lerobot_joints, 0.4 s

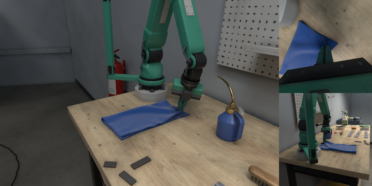R joints -41 17 135 45 38, 187 160 39, -22 -19 -96, -7 98 -18, 3. Camera 934 179 415, -89 -23 -39, -25 97 -1
{"j1.pos": -40.7, "j2.pos": 16.9, "j3.pos": 135.4, "j4.pos": 44.7, "j5.pos": 37.7, "grip.pos": 3}

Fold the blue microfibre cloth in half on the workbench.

{"j1.pos": -40.5, "j2.pos": 17.4, "j3.pos": 135.4, "j4.pos": 44.2, "j5.pos": 37.6, "grip.pos": 22}
